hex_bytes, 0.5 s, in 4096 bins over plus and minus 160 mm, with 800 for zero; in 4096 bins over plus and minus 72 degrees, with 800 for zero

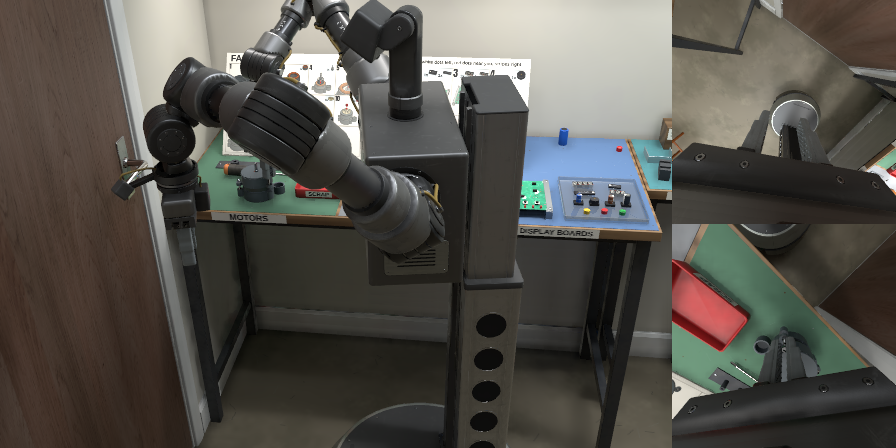R -212 877 1736, 0 100 0, -69 0 -72, 8. L -270 660 1038, 0 100 0, -13 0 99, 39. Base. Camera 962, -2 51 86, 100 4 0

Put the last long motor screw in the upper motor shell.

7FE7F08E4800800800F17800800800800800800A4F800800800
